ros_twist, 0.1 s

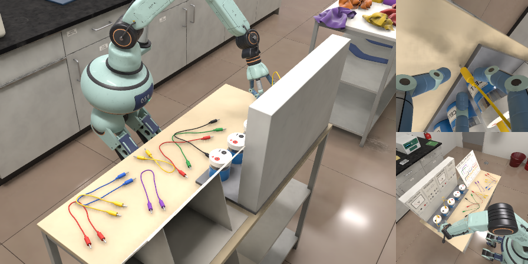R 571 109 54, 47 -16 -87, 85 -16 50, 35, tips 0 -26 146, 22 13 147, -22 13 147. Base. Camera 1004 -1303 984, -37 70 -61, 88 48 2

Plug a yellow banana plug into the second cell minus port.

twist: {linear: {x: 0.040, y: -0.009, z: -0.036}, angular: {x: 0.00, y: -0.03, z: 0.00}}
gripper: {position: 0.035}
thumb: {thumb_x: 0.000, thumb_y: 0.000, thumb_z: 0.000}
index: {index_x: 0.000, index_y: 0.000, index_z: 0.000}
middle: {middle_x: 0.000, middle_y: 0.000, middle_z: 0.000}
cmd_vel: {linear: {x: 0.000, y: 0.000}, angular: {z: 0.00}}
